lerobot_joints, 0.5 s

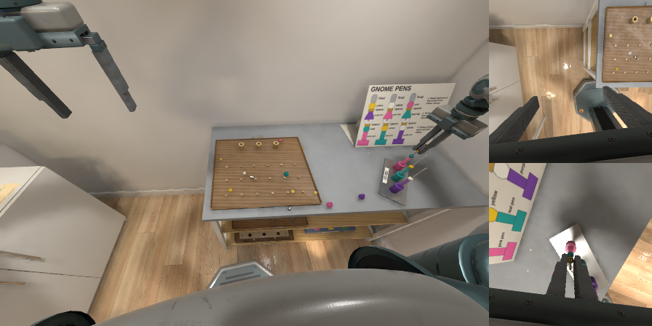R joints 86 85 -90 65 -88 86 -118, 450 -808 965, 0 0 -100, -99 -14 0, 13. L joints 113 47 -80 110 -65 109 -112, 504 249 1249, 0 0 -100, 0 -100 0, 128. Torso joints 740. Base. Camera 129 -16 1459, 61 -11 -79, -18 -98 0
{"right_j1.pos": 85.9, "right_j2.pos": 84.9, "right_j3.pos": -90.4, "right_j4.pos": 65.4, "right_j5.pos": -88.5, "right_j6.pos": 85.6, "right_j7.pos": -117.6, "right_grip.pos": 10, "left_j1.pos": 113.5, "left_j2.pos": 47.1, "left_j3.pos": -80.2, "left_j4.pos": 109.8, "left_j5.pos": -64.7, "left_j6.pos": 109.0, "left_j7.pos": -111.6, "left_grip.pos": 100, "t1.pos": 740.4, "forward.pos": 0.0, "left.pos": 0.0, "turn_left.pos": 0.0}

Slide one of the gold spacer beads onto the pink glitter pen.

{"right_j1.pos": 83.3, "right_j2.pos": 84.7, "right_j3.pos": -91.3, "right_j4.pos": 65.2, "right_j5.pos": -87.1, "right_j6.pos": 82.3, "right_j7.pos": -117.8, "right_grip.pos": 8, "left_j1.pos": 113.5, "left_j2.pos": 47.1, "left_j3.pos": -80.2, "left_j4.pos": 109.8, "left_j5.pos": -64.7, "left_j6.pos": 109.0, "left_j7.pos": -111.6, "left_grip.pos": 100, "t1.pos": 740.4, "forward.pos": 0.1, "left.pos": -0.2, "turn_left.pos": 0.0}
